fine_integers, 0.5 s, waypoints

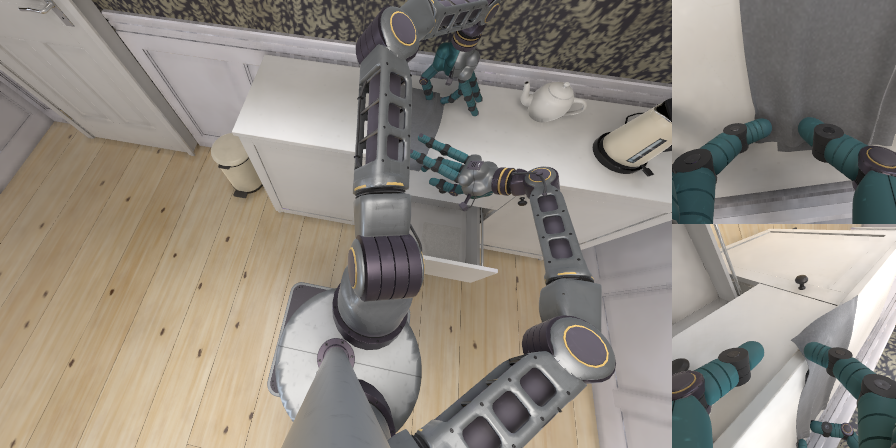R 207 670 856, -69 35 -63, -63 13 77, 50, tips 0 -40 232, 37 164 207, 0 38 234, -37 159 211. L 199 1033 888, -2 5 -100, -99 16 3, 33, tips 0 33 231, 37 -158 212, 0 -28 233, -37 -159 211. Camera -38 64 1735, -7 36 -93, 98 19 0
20704,66960,85556,15076,-20334,-10795,5026,0,-4047,23171,3685,16435,20654,0,3808,23433,-3685,15876,21146,19881,103285,88778,-20222,23821,808,3257,0,3296,23114,3685,-15795,21226,0,-2791,23274,-3685,-15897,21139

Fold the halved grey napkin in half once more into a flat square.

20701,66983,85534,15078,-20331,-10791,5058,0,-4110,23184,3685,16449,20680,0,3816,23426,-3685,16533,20510,19836,103289,88301,-20231,23834,805,0,0,886,22399,3685,-14405,22241,0,377,22253,-3685,-14432,22271
